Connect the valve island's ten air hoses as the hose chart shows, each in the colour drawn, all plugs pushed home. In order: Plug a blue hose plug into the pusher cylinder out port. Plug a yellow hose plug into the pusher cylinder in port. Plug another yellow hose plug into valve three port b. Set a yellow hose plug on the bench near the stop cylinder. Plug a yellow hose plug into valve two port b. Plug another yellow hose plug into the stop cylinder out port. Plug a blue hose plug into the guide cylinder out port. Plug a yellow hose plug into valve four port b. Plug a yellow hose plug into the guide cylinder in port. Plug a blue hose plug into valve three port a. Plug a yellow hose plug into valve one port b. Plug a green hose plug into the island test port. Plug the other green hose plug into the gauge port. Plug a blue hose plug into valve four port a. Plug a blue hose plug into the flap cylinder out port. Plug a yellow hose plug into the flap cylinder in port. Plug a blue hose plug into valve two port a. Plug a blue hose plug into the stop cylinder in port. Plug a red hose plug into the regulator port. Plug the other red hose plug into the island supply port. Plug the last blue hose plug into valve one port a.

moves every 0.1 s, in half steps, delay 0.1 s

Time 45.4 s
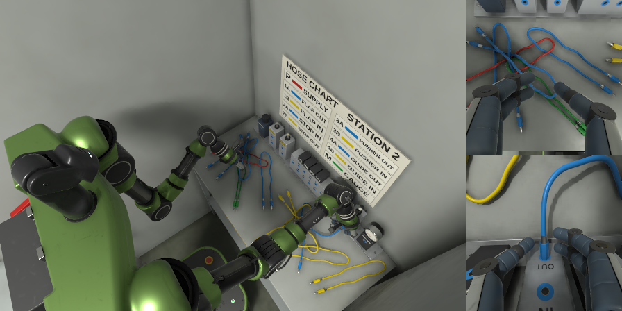C558 R577809346505600504442500581025t500478646i512521647m488520647e496746305 L476786418539588526548504412025t500521645i512479647m488479647e390771363

hold
hold
R496480497503500496500
R489462495505498493500
R465448494505494493500
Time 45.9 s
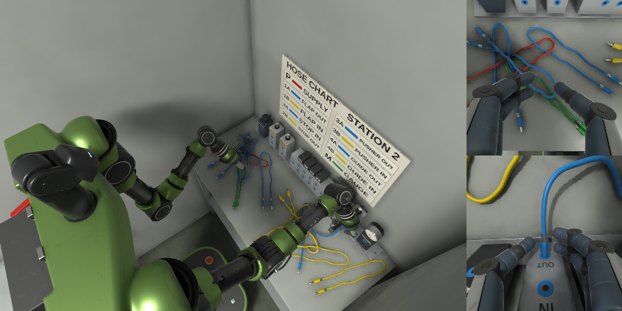C558 R577807346506600505442500581024t500479646i512520647m488519647e495747305 L476786418539588526548504412025t500521645i512479647m488479647e390771363

R439444500501486496500i500501500m500501500
R417456510500476500500
R406470526498470502500
R411486543497464504500
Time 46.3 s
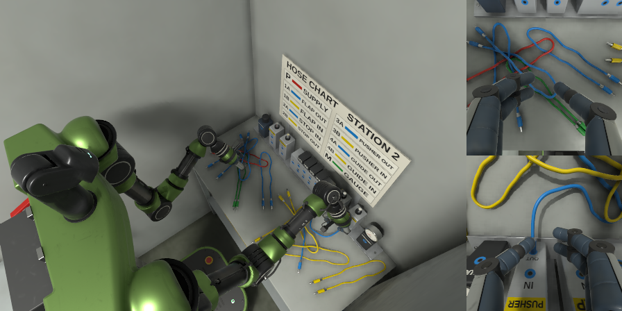C558 R566799347508599507434500575024t500479646i512520647m488520647e487754301 L476786418539588526548504412025t500521645i512479647m488479647e390771363

R424492554495462505500
R435498561495460505500
R441500562497460504500
R443502560497460504500
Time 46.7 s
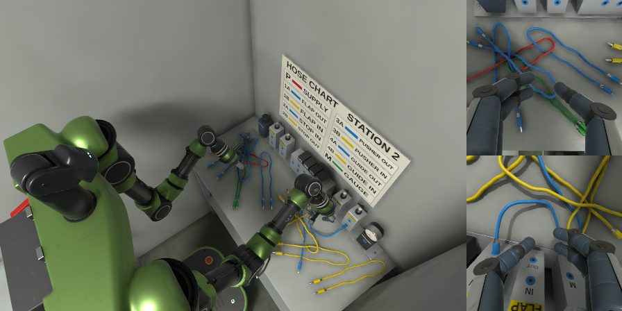C558 R553798357504600505418500557024t500479646i512520647m488520647e479758301 L476786418539588526548504412025t500521645i512479647m488479647e390771363

R447502557496460502500
R451502557496460502500
R455504558496458502500
R457506556496458502500
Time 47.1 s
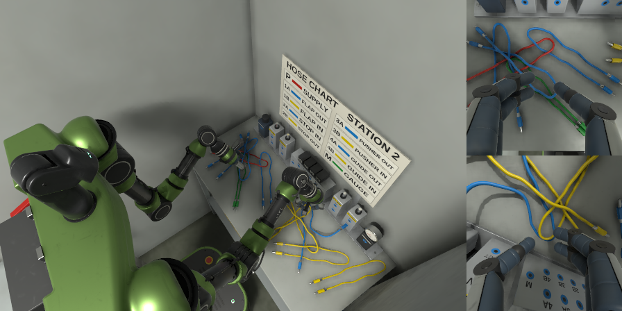C558 R543798368501600503406500535024t500479646i512520647m488520647e475758304 L476786418539588526548504412025t500521645i512479647m488479647e390771363

R458508552496460500500
R462508549498460500500
R464510547498460500500
R465510545500460500500
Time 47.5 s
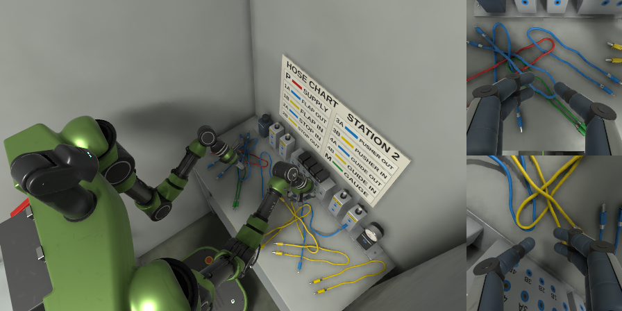C558 R536800378500600500400500510024t500479646i512520647m488520647e472757307 L476786418539588526548504412025t500521645i512479647m488479647e390771363

R467512542500460500500
R472520536500464500500
R479526527500470500500
R484530520502478500500
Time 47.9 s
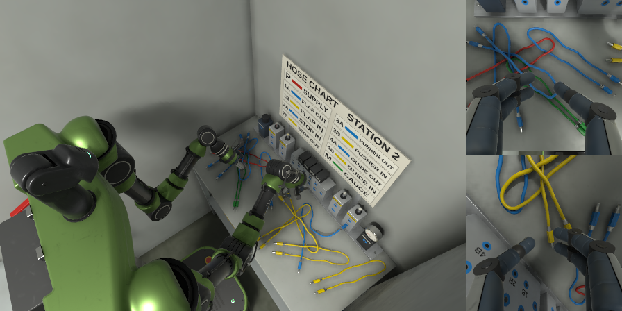C558 R531803386500600499401500486024t500479646i512520647m488520647e470757309 L476786418539588526548504412025t500521645i512479647m488479647e390771363

R489528511502484500500
R493520505
hold
hold
